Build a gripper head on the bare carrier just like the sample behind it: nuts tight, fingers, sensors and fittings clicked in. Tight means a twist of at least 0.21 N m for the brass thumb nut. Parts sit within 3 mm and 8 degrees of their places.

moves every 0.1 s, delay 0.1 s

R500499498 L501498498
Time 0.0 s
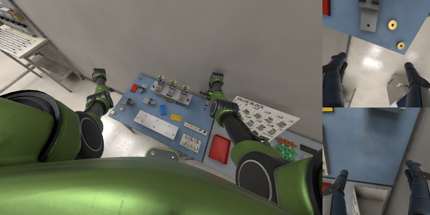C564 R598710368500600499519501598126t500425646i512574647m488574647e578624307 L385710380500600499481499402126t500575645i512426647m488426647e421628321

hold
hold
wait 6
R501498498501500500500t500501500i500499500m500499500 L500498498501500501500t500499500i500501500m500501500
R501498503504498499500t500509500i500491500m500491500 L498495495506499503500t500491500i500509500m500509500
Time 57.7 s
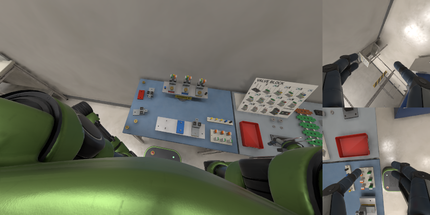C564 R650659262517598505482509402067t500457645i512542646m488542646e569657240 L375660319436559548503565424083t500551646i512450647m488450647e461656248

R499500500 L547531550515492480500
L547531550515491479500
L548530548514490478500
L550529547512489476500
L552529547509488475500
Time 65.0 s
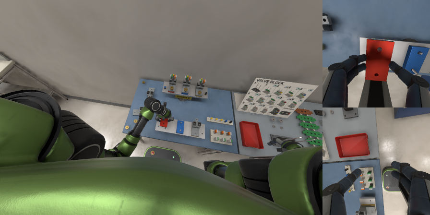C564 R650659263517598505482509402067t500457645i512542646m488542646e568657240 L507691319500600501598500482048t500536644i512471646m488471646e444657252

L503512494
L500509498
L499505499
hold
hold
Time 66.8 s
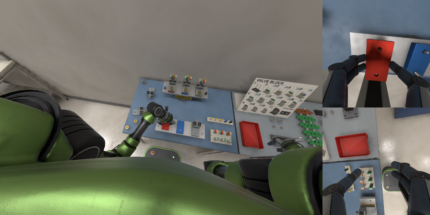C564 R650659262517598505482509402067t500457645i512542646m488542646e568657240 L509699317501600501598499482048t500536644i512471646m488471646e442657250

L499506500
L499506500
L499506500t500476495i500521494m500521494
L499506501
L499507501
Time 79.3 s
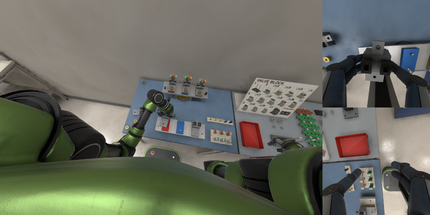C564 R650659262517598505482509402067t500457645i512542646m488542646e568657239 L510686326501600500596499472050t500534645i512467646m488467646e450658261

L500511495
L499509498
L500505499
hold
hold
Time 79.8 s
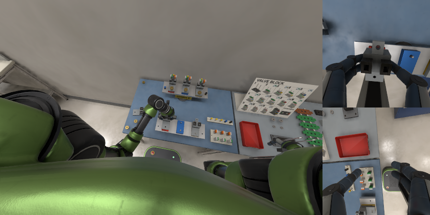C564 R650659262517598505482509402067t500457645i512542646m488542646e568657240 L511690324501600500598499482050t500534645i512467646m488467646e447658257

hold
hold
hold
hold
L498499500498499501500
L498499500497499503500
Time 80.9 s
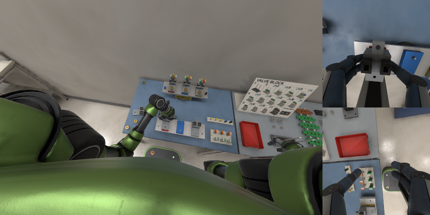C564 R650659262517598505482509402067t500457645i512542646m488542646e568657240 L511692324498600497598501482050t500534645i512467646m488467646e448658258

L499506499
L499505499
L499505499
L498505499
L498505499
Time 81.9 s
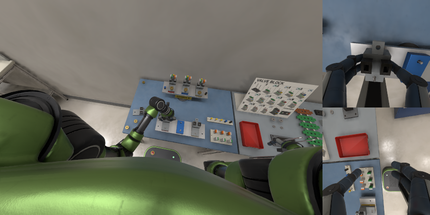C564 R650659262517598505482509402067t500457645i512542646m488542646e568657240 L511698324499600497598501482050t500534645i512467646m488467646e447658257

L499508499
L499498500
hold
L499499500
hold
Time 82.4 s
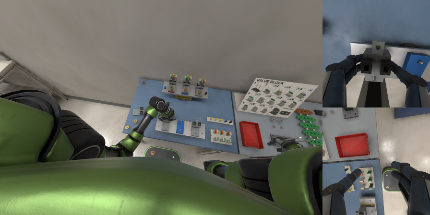C564 R650659262517598505482509402067t500457645i512542646m488542646e568657240 L511698324498600497598501482050t500534645i512467646m488467646e447658257

hold
hold
R491499509496486497500t500493500i500507500m500506500 L499500499t500485497i500514497m500513497
R485500521492472494500t500485500i500515500m500515500 L498500499t500497500i500503500m500502500
R490503534489463489500t500478500i500522500m500522500 L498499499t500501500i500499500m500499500
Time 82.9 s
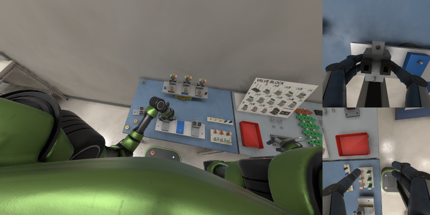C564 R649659264519598505490506401074t500454645i512545646m488545646e568657240 L511698324498600498598501482050t500534645i512467646m488466646e447658258

R501506542487462485500t500480500i500517500m500518500 L498495499t500502500i500498500m500498500
R510507549487462482500t500487500i500513500m500514500 L498473499t500503500i500496500m500496500
R512507553488462480500i500507500m500507500 L496448499t500505500i500494500m500494500
R508505557489461480500t500498500 L485433498500496500500t500508500i500493500m500493500
R502503559489461480500 L470434497500491500500t500506500
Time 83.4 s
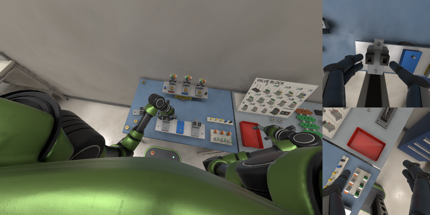C564 R651662284540591502545482412120t500431646i512568647m488568647e569657243 L510687324499600498598501483061t500540645i512462647m488461647e448658258

R495501562490461481500 L451448496500484500500
R490500563490461482500 L435464496500478501500
R484500565491460482500 L426479496500475501500i500499500m500499500
R478501565491459482500 L423487498500473501500
R471501566492459483500 L427492504501474501500
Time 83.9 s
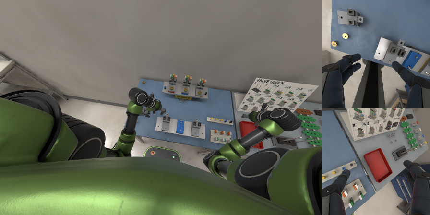C564 R649663312559579519576453455121t500431646i512569647m488569647e571656249 L487669323500600498599500510070t500544645i512458646m488458646e446657253

R465501565492459484500 L432494511501475501500
R460501564492459484500 L434495517501474501500
R455502562492459484500 L432495519501472501500
R451502558492459485500 L426493516501470502500
R446502555492459485500 L422492511501469502500
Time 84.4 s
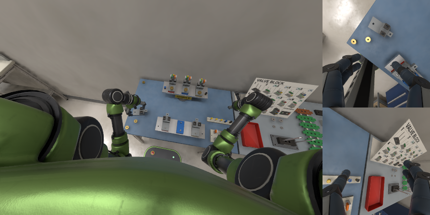C564 R633664341557568546572432511121t500431646i512569647m488569647e570656255 L457666328501600499588500548070t500544645i512457646m488457646e450657247

R441503550493460486500 L421491503502469502500
R437504546493460486500 L422490496502469502500
R433507540493460487500 L424489490502469502500
R430510536492460487500 L425489484502470502500
R429511530492461487500 L425489478502471502500
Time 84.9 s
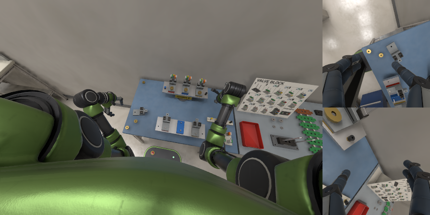C564 R606666363536564568536423554121t500431646i512569647m488569647e566655261 L424662328500600502557499582070t500544645i512457646m488457646e453657254

R429510525492461487500 L426489473502472503500
R427510520492461487500 L427487470501473503500
R424510515491460487500 L428486470501474503500
R422510511491460487500 L425488476500478502500
R422510507491460487500 L425493484499482500500
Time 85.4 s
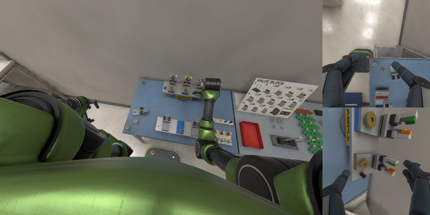C564 R574671373507569572482430569121t500431646i512569647m488569647e561654265 L392656317497600504520497598070t500544645i512457646m488457646e447658261

R422511501491461487500 L437502492498487498500
R423512496490460487500 L454511497497491496500
R426512491490460486500 L475515499
R429512486490459486500 L490513500
R433511480490459485500
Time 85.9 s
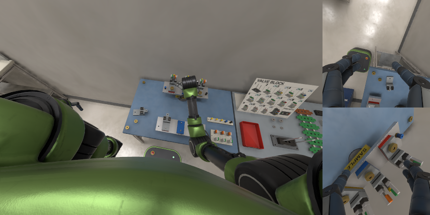C564 R540676372483580557431449552121t500431646i512569647m488569647e554653269 L371659314500600500504500600070t500544645i512457646m488457646e433656267

R435510475489460485500 L501503499
R437511470489460484500
R437510466489460483500
R440509463489460483500
R443507460489461482500
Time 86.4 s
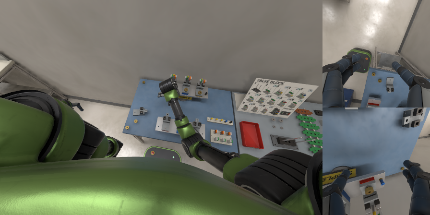C564 R511682361478593530403475506121t500431646i512569647m488569647e544651270 L371661314500600500504500600070t500544645i512457646m488457646e434656267

R449506457489461481500
R454505455489461481500
R457504456489461481500
R458504461491461482500
R457508479494460488500
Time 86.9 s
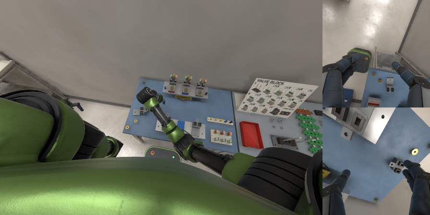C564 R489685342496600505413499451121t500431646i512569647m488569647e534650268 L371661314500600500504500600070t500544645i512457646m488457646e434656267

R456513499497458494500
R456517512498456499500
R456520516499455502500
R456521517499455503500
R458524516500457503500
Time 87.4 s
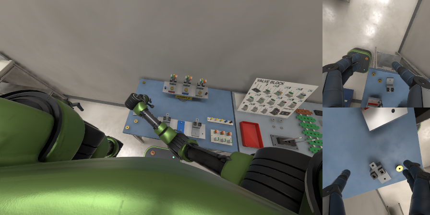C564 R470691342503600500460501408121t500431646i512569647m488569647e526647268 L371661315500600500504500600070t500544645i512457646m488457646e434656267

R466527513500465503500
R477530509501475503500
R488526505501486502500
R496519502
R500510501
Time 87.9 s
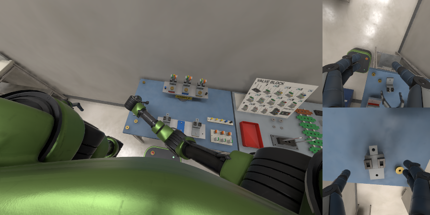C564 R459703347502600501502501400121t500431646i512569647m488569647e523644272 L371661314500600500504500600070t500544645i512457646m488457646e434656267

hold
R502501499500500501500
hold
hold
hold
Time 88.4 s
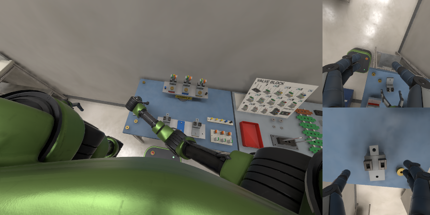C564 R459705347501600501503501400121t500431646i512569647m488569647e523644272 L371661314500600500504500600070t500544645i512457646m488457646e434656267

hold
hold
L502498498
hold
hold
R501499499
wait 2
R502507500t500508500i500492500m500492500
R503514500t500512500i500488500m500488500
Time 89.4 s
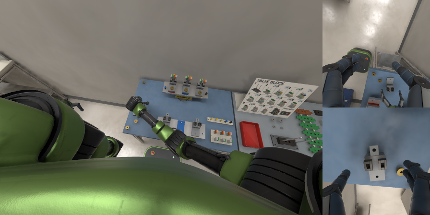C564 R459705347501600501503501400120t500431646i512568647m488568647e523644272 L371660314500600500504500600070t500544645i512457646m488457646e434656267

R503519500t500511500i500489500m500489500
R502519500t500511500i500489500m500489500
R501518499t500511500i500489500m500489500
R501516499t500511500i500489500m500489500
R501510499t500511500i500489500m500489500
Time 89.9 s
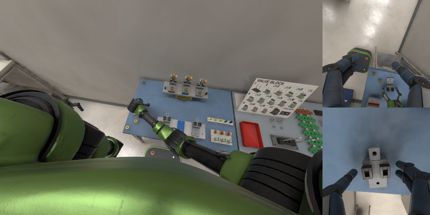C564 R459713348501600500503500400084t500449646i512550647m488550647e522644272 L371660314500600500504500600070t500544645i512457646m488457646e434656267

Rt500511500i500488500m500489500
Rt500512500i500488500m500488500
Rt500512500i500488500m500488500
Rt500512500i500488500m500488500
Rt500504499i500497499m500497499
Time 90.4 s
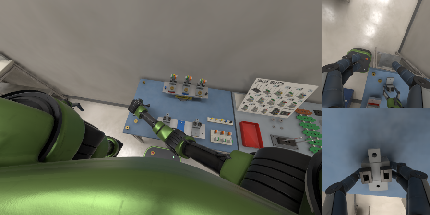C564 R459715348501600501503501400053t500465646i512535647m488535647e522644273 L371660314500600500504500600070t500544645i512457646m488457646e434656267

Rt500513497i500490498m500491498
Rt500523493i500483496m500484496
Rt500525491i500481495m500481495
Rt500526492i500479495m500479495
R504489498500506500500i500478495
R510472496500516500500
R515461494501528500500
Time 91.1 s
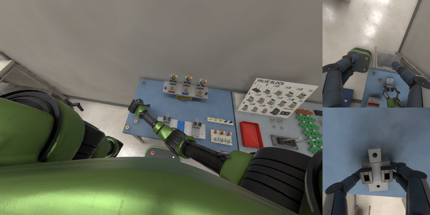C564 R460715348501600500501500400050t500467645i512534647m488534647e522644272 L371660314500600500504500600070t500544645i512457646m488457646e434656267

R520461492501537500500
R522468490500542500500
R523473491500544500500
R523476491500545500500
R522477491500546499500
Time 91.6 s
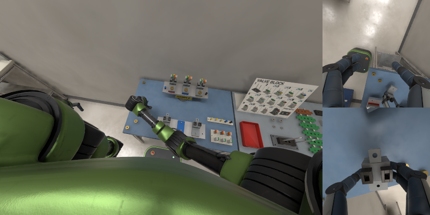C564 R467701345500600501451501413050t500467645i512534647m488534647e523645271 L371660314500600500504500600070t500544645i512457646m488457646e434656267

R522478490500545502500
R522479491502542506500
R522482491506538512500
R521485491511534520500
R520486491513533525500
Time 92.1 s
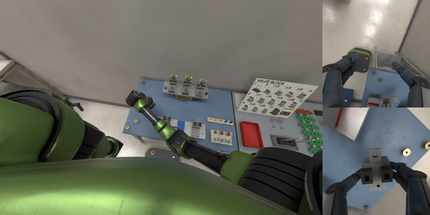C564 R476692341494600504409496459050t500467645i512534647m488534647e526645271 L372661314500600500504500600070t500544645i512457646m488457646e435656267

R520486491513532527500
R520485491511534527500
R520485491509535527500
R520485491507536526500
R520485491505537525500
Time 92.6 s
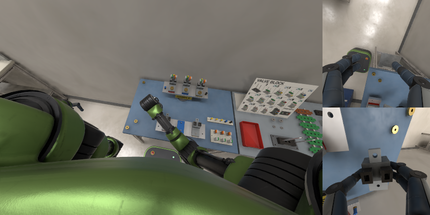C564 R483686339466588533407462504050t500467645i512534647m488534647e541654259 L371660314500600500504500600070t500544645i512457646m488457646e434656267

R521484491502537524500
R522482490500538524500
R528480487499538524500
R536480483498539523500
R543483480496540521500
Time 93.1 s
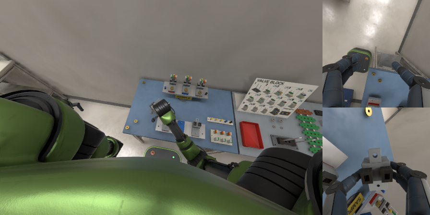C564 R493679336462573557442433547050t500467645i512534647m488534647e553657247 L371660314500600500504500600070t500544645i512457646m488457646e434656267

R546489478493540519500
R543496480490540517500
R535501484488540516500
R527503488486540516500
R521503490485539516500
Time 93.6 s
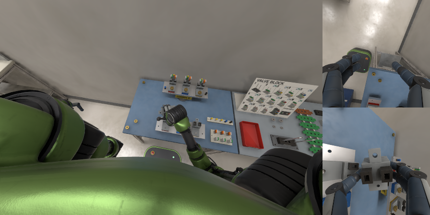C564 R511675329480571567500431573050t500467645i512534647m488534647e561657234 L371660315500600500504500600070t500544645i512457646m488457646e434656268

R520503491483539515500
R520503491482539514500
R520503491482539514500
R519503492481538513500
R519502493480538512500
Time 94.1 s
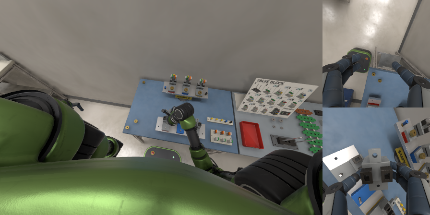C564 R520678325500585553557457569050t500467645i512534647m488534647e561657234 L371660314500600500504500600070t500544645i512457646m488457646e434656267

R520502494478537512500
R521503494477537512500
R524503494477537511500
R526505492478537510500
R529507491481538509500
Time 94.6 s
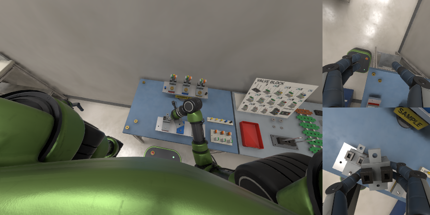C564 R529680322504598521593489534050t500467645i512534647m488534647e558658238 L371660314500600500504500600070t500544645i512457646m488457646e434656267

R527510490486535507500
R523513490492531504500
R516515493497522501500
R509515495
R504512498
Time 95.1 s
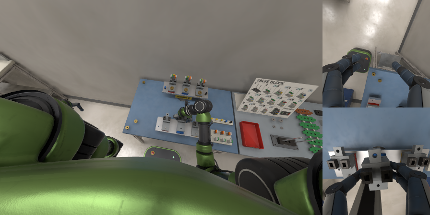C564 R539685318499600500599501486050t500467645i512534647m488534647e558658234 L371660314500600500504500600070t500544645i512457646m488457646e434656267

R502509499
hold
R501502499
hold
R501499498500501500500
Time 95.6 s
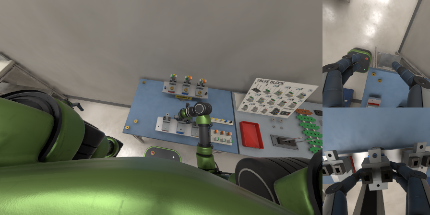C564 R540689318499600500599501483050t500467645i512534647m488534647e558657232 L371660314500600500504500600070t500544645i512457646m488457646e434656267

hold
R500498499
hold
hold
R502500499498499499500
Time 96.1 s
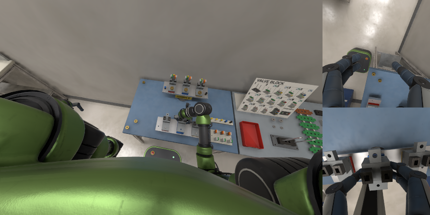C564 R540690318499600500598501482050t500467645i512534647m488534647e558657232 L371660315500600500504500600070t500544645i512457646m488457646e434656267

R502501499497499498500
R502503499
R502504499
R502505499
R502506499
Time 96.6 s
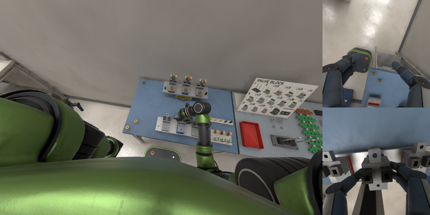C564 R541691318501600497599498483050t500467645i512534647m488534647e558657233 L371660314500600500504500600070t500544645i512457646m488457646e434656267

R502506499
R501505499
R501505499
R501506499500500500500
R502506499
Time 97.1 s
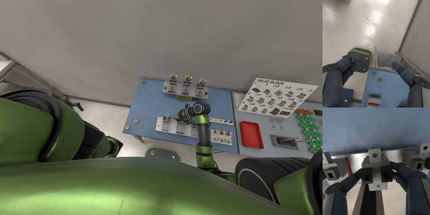C564 R541694318501600497598498483050t500467645i512534647m488534647e558657232 L371660314500600500504500600070t500544645i512457646m488457646e434656267

R502506499t500524493i500478494m500478494
R502506499
R502508499
R501507499
R501506499
